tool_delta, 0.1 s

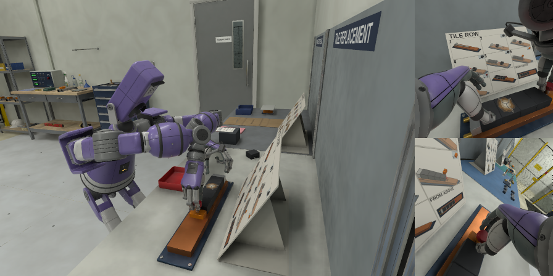R -55 478 679, 1 100 1, -28 1 -96, 32, tips 15 23 124, 23 70 125, 7 70 125, -10 40 66. L 18 460 866, 0 85 -53, -92 21 33, 68, tips 15 -5 124, 24 -88 126, 6 -88 125, -10 -40 66. Base. Camera 561, -2 35 94, 100 5 0

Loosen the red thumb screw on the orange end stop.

R499499499499499524491t500504501i500496500m500496500r500500500 L500500500500500500501t501500500i500500500m500500500r500500501 B500500500
